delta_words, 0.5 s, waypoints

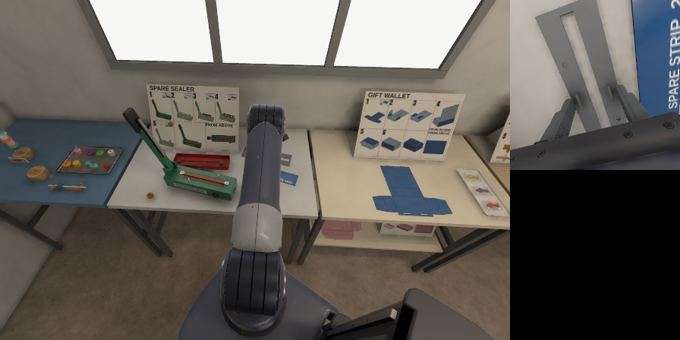R 56 777 754, 0 100 0, -28 0 -96, 64. Base. Camera 1551, 0 77 64, 100 0 0

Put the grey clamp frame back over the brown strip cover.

R down 5 tipaway 0 close 26 B500500500
